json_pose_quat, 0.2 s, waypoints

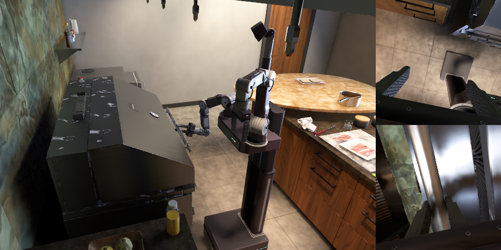R 394 -424 1063, 95 1 30, 30 0 -95, 29. L 261 332 1408, 0 0 -100, 0 -100 0, 110. Camera 855 1370 2082, -26 -84 -47, -96 29 1
{"right": {"position": [0.394, -0.424, 1.063], "rotation": [0.572, -0.420, 0.416, -0.569], "gripper": 0.029}, "left": {"position": [0.261, 0.332, 1.408], "rotation": [0.001, -1.000, 0.000, -0.001], "gripper": 0.110}}

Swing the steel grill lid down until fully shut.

{"right": {"position": [0.398, -0.424, 1.055], "rotation": [0.568, -0.422, 0.420, -0.568], "gripper": 0.025}, "left": {"position": [0.262, 0.331, 1.407], "rotation": [0.001, -1.000, 0.000, 0.000]}}
